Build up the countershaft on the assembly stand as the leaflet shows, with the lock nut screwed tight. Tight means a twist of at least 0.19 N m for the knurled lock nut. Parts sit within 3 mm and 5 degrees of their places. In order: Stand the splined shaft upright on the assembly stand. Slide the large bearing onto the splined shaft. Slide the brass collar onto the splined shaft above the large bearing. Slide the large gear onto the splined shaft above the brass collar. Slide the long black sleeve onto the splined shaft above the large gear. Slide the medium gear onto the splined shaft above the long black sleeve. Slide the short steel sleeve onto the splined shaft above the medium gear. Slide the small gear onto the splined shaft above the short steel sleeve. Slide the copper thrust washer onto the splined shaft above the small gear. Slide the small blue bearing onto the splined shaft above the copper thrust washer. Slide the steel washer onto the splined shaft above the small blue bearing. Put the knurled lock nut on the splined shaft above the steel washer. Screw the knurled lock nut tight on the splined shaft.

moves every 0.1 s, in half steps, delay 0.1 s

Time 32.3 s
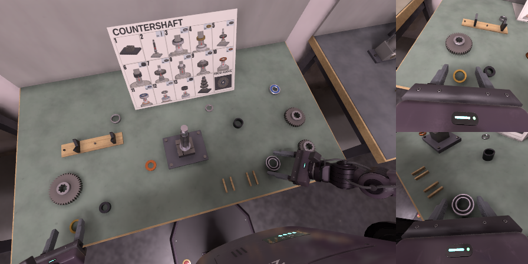C569 R574679294429564530540501592072e659570257 L408669243472564571593500537066e434561151

hold
hold
R500500500500500500496
hold
hold
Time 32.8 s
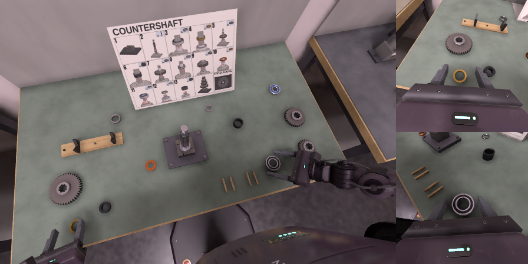C569 R574679294429564530540501592075e659570257 L408669243472564571593500537066e434561151

R499498498502500499505
hold
R502500499500500500500
hold
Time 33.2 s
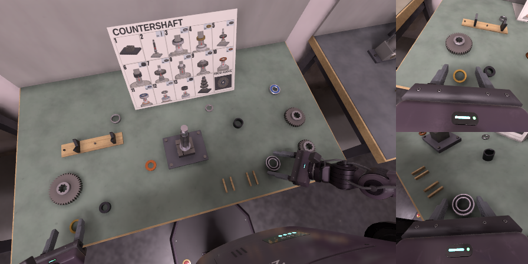C569 R574679294430564530540500592070e659570257 L408669243472564571593500537066e434561151

hold
R502498499500500500460
R502498499500500500460
R500500500500500500460
